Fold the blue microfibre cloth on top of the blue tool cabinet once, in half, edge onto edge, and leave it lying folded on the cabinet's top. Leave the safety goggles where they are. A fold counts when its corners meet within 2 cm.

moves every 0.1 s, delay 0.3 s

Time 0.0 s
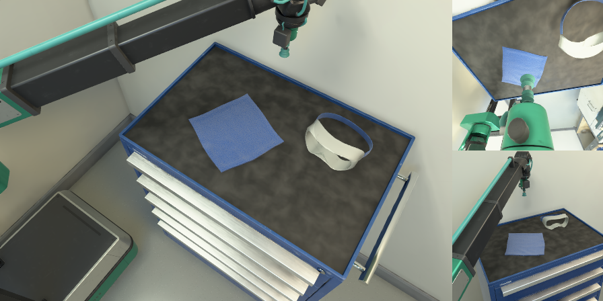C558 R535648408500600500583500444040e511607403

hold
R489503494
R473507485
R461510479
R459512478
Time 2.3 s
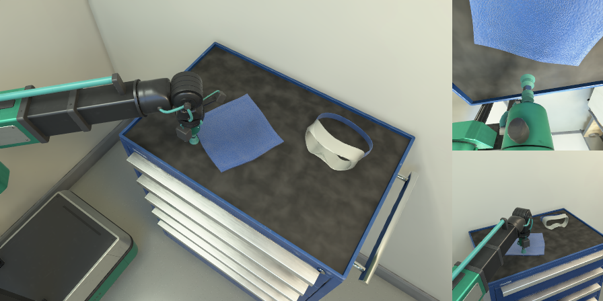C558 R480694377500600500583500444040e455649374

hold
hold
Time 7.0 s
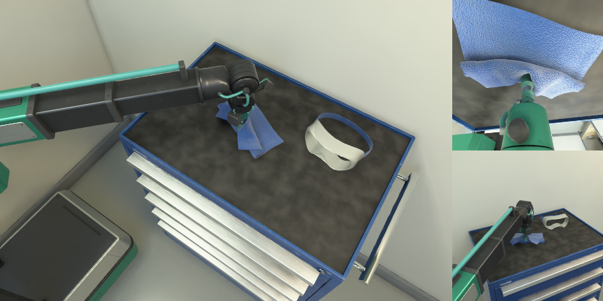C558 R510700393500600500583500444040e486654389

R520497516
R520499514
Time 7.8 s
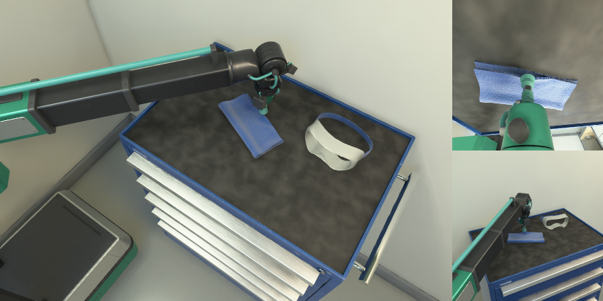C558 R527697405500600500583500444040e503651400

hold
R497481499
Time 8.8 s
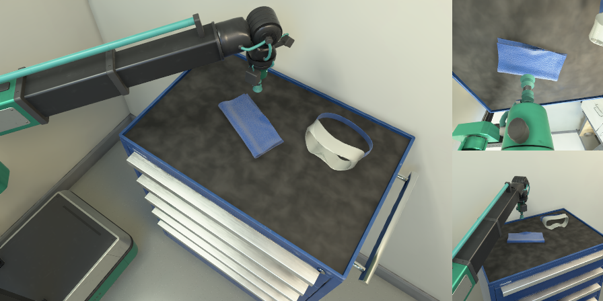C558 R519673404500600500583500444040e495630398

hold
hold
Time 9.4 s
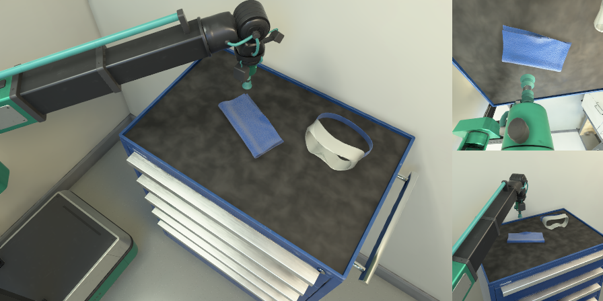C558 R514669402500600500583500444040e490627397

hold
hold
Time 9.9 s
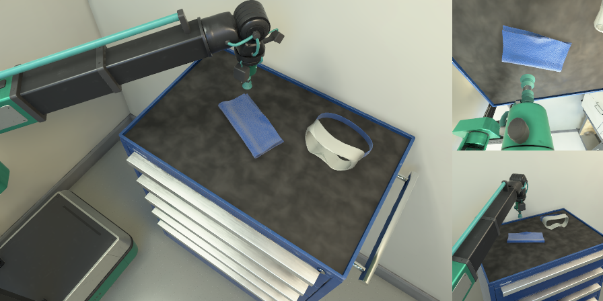C558 R514669402500600500583500444040e490627397

done
